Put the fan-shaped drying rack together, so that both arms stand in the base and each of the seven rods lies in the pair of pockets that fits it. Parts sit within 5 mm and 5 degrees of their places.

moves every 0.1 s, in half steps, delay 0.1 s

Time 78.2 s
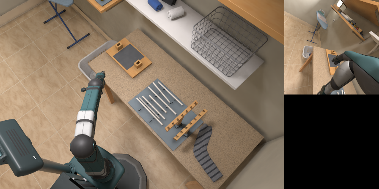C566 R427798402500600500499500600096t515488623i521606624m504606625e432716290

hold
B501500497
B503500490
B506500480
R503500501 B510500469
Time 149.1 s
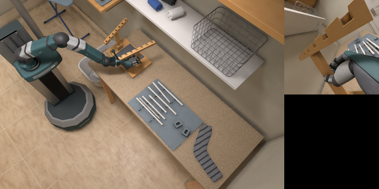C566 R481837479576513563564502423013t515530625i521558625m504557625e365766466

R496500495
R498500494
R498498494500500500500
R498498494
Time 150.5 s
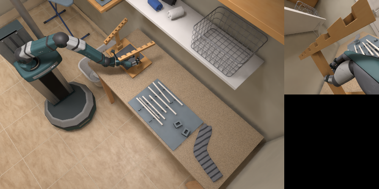C566 R480838479576516563564499423013t516530625i521559625m504557625e364766466

R501500508491498499500
R500498506492498501500
R500498506492498501500
R500498506493498498500
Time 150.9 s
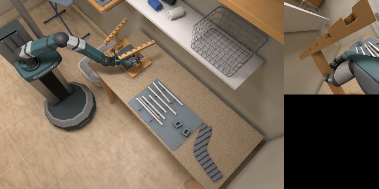C566 R480838481575520563565494424013t516530625i521559625m504557625e364766466

R500500506493498498500
hold
hold
hold
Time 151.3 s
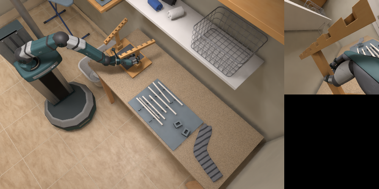C566 R480838482575522563566491425013t516530625i521559625m504557625e364766467

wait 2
R499500503
R498502507
R497506510500498500500
R497508510
R498510507
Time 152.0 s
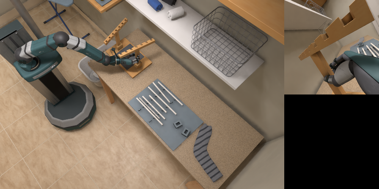C566 R480839483574522563566491426013t516530625i521558625m504557625e364766467

R500512504
R499516503
R498518501
R498518501
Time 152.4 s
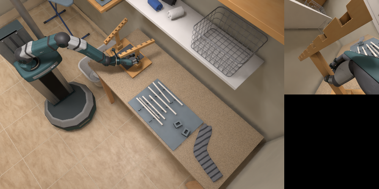C566 R480842484574522564567491426013t515530625i521558625m504557625e365768468

R500518500
R498518501
R497514499
R498512501
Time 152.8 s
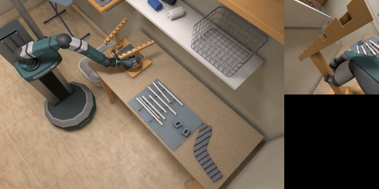C566 R480846484574522564567491426013t515530625i521558625m504557625e366771468

R498510501
R498510501
R498508501
R500506500
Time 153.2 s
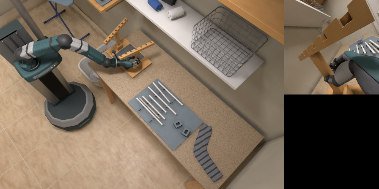C566 R480848484574522564567491426013t515530625i522558625m504557625e367773468

R500506500
hold
hold
hold
R498504501
R499502503
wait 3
Rt500510497i499494498m500498499
Rt501500500i500499500m500499500
Rt500498500i500502500m500502500
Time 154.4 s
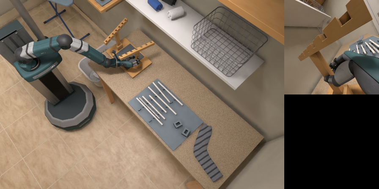C566 R480848484574522564567491426013t516530625i521559625m504558625e367773468

Rt500496500i500504500m500504500
Rt499491500i500511500m500512500
Rt499487499i500516500m500517500
Rt499491499i500512500m500513500
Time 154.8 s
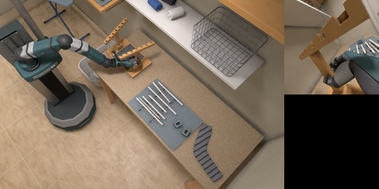C566 R480849484574522564567491426027t516524625i522566625m504565625e367773468

Rt500496500
hold
Rt500501500
Rt500501500
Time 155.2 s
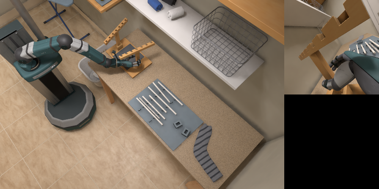C566 R480849484574522564567491426043t515517625i522575625m504575625e367773468

hold
hold
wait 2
R485498489
R466498478500502500500
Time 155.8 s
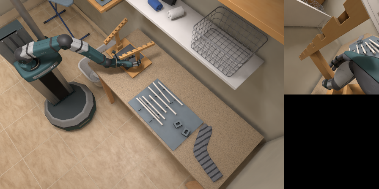C566 R480849484574522564567491426042t515518624i522575625m504575625e367773468

R448498468500504500500
R434500465500504500500
R422498467495504504500
R412498471489504506500
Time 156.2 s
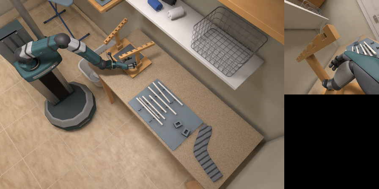C566 R470849478575523562565491424042t515518624i522575625m504575625e365767465

R406498477484502508500
R405500484481500511500
R405500493477496513500
R408498505473494514500
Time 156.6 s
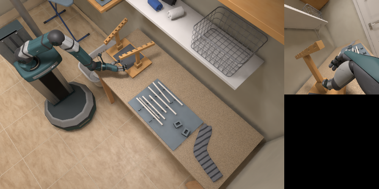C566 R450849472575534558564487424042t515518624i522575625m504575625e359756463

R415498519472490517500
R425500532472486517500
R433502542474482516500
R436502545473482514500
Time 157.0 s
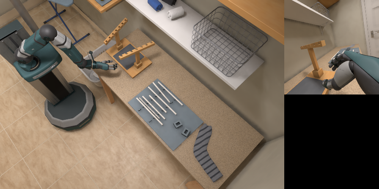C566 R432849475566552554571480432042t515518624i522575625m504575625e352745464

R436502545473480514500
R438502546475478514500
R441500548475478514500
R443498547477478513500
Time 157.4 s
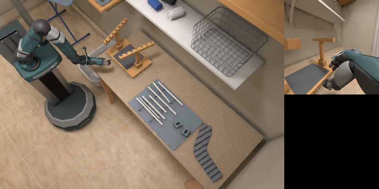C566 R418850484553568551581476447042t515518624i522575625m504575625e344738468

R447500546477476513500
R448502545476476511500
R449502547478474510500
R450500549480474510500
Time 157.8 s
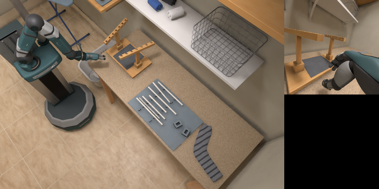C566 R406851492538581545591476466042t515518624i522575625m504575625e337732472

R452502548480474510500
R454502547479472508500
R454502549479472508500
R454502549481472507500
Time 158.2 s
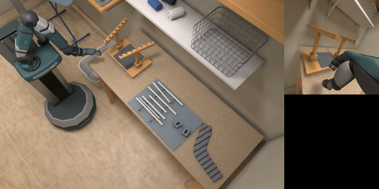C566 R396852501525589538597478487042t515518624i522575625m504575625e330728475

R456502548481472507500
R456504548481470507500
R458504548481470505500
R456504548482470504500
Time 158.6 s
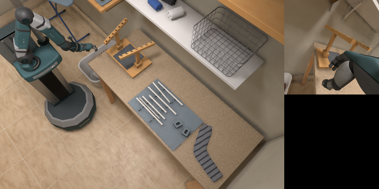C566 R386853511514595528598483510042t515518624i522575625m504575625e324726478

R456502548482470504500
R456500548484470504500
R459502550484470504500
R461504549484470504500
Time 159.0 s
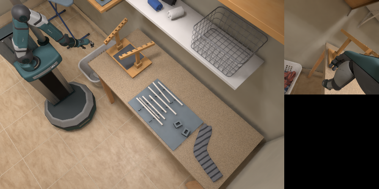C566 R377853520506598518593488533042t515518624i522575625m504575625e319724481

R461504549484470504500
R460504547486470503500
R462504542488474502500
R469502537490478502500
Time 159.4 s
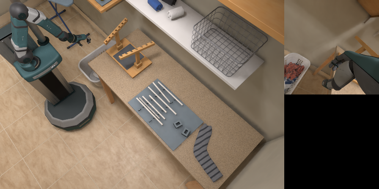C566 R369854529501600507584495554042t515518624i522575625m504575625e316724484

R476502528492482501500
R484502519494488500500
R492502512498494501500
hold
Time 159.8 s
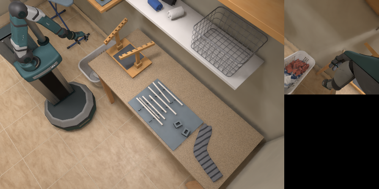C566 R365855534500600500576500565042t515518624i522575625m504575625e315724487

hold
hold
hold
B503500500
B508500500
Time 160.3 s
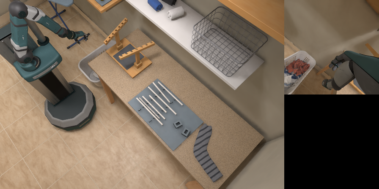C566 R364855535500600500576500565042t515518624i522575625m504575625e315724487

B514500500
B520500500
B526500500
B532500500
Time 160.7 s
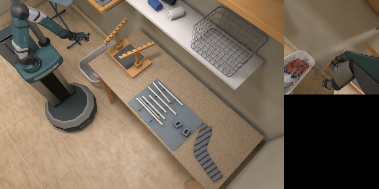C566 R368855531500600500576500565042t515518624i522575625m504575625e318724483

B537500500
B542500499
B547500499
B552500500
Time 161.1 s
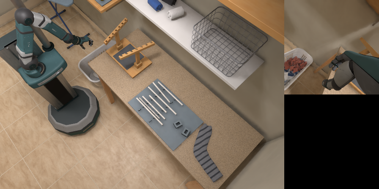C566 R378855519500600500576500565042t515518624i522575625m504575625e328724472

B557500500
B560500500
B564500499
B567500500
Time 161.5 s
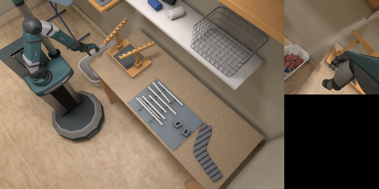C566 R393855502500600500576500565042t515518624i522575625m504575625e344724454

B569500500
B572500500
B573500499
B575500499
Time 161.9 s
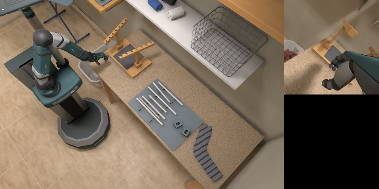C566 R412855480500600500576500565042t515518624i522575625m504575625e363724432

B576500499
B577500500
B576500500
B575500500
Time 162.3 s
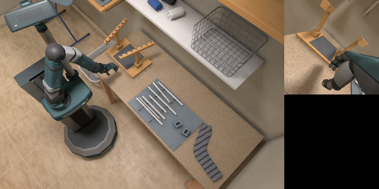C566 R433855455500600500576500565042t515518624i522575625m504575625e384724408

B575500499
B574500499
B571500500
B569500500
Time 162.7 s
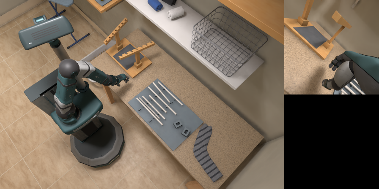C566 R454855431500600500576500565042t515518624i522575625m504575625e404724384

B566500500
B563500499
B559500500
B556500500
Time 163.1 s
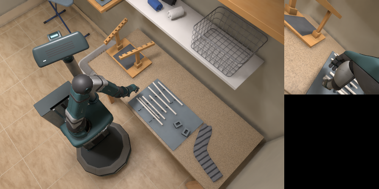C566 R475855407500600500576500565042t515518624i522575625m504575625e427724358

B551500500
B546500499
B541500500
B536500500
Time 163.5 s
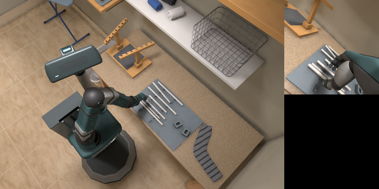C566 R487855393500600500576500565042t515518624i522575625m504575625e437724346

B530500500
B525500500
B519500500
B513500500
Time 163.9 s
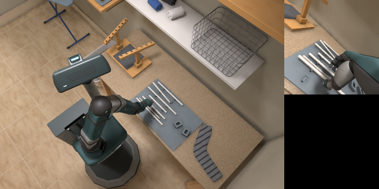C566 R495855383500600500576500565042t515518624i522575625m504575625e446724336

B507500500
hold
hold
hold
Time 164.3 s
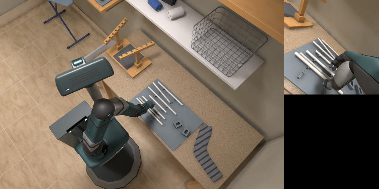C566 R498855380500600500576500565042t515518624i522575625m504575625e448724333

hold
R512500510t500505500i500496500m500496500
R526502524
R541506540t500505500i500496500m500496500
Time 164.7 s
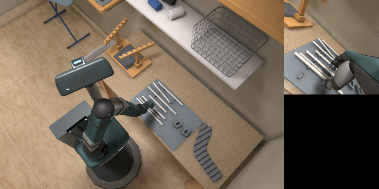C566 R499855381500600500576500565041t515519624i521575625m504575625e449724333

R552510549t500504500i500496500m500496500
R559516555t500501500i499500500m501500500
R562524558500498500500t500505499i499497500m500499500
R565530559t500502500i500498500m500498500
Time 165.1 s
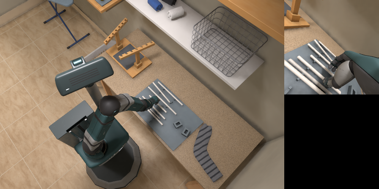C566 R509857391500600500576500565031t515524624i521570625m504570625e455729339

R562534558t500506499i500496500
R552538549t501512497i500492498m500495499
R539542537t500502500i500498500m500499500
R526536524t499496501i500501501
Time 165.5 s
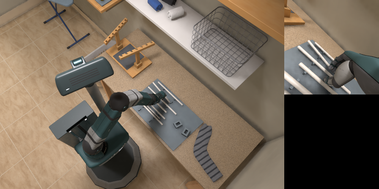C566 R522865403499600499575501566022t516530623i521566625m504568625e465740348

R519526516t499493502i500504501
R510520509
R501522502
R497522499
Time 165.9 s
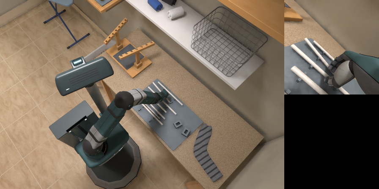C566 R526871407499600500575501566025t515527624i521567625m504567625e469746352

R499520498
R502514499
R502510499
hold
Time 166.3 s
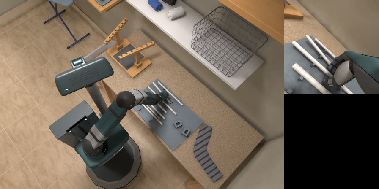C566 R526875407500600500575500566025t515527624i521567625m504567625e471749353

hold
hold
R499502498t500506500i500496500m500496500
hold
Rt500506500i500496500m500496500
